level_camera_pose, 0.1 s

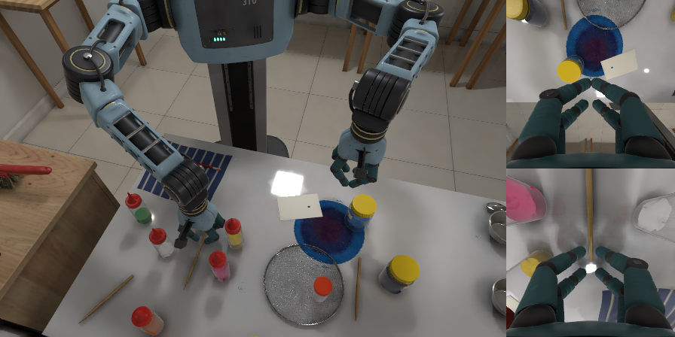R -147 714 336, 0 100 1, -96 0 28, 12, tips 19 -14 131, 19 15 131, -19 15 131, -19 -14 131. L 186 557 387, 0 100 0, -96 0 28, 0, tips 19 8 131, 19 -7 130, -19 -11 131, -19 11 131. Base. Camera 735, -3 80 59, 100 4 0
R463678334500600501404500528012t500500500i500500500m500500500r500500500 L546639347500600500404500528000t500500500i500500500m500500500r500500500 B500500500

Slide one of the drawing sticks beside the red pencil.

R462680330500600500404500528013 Li500501500
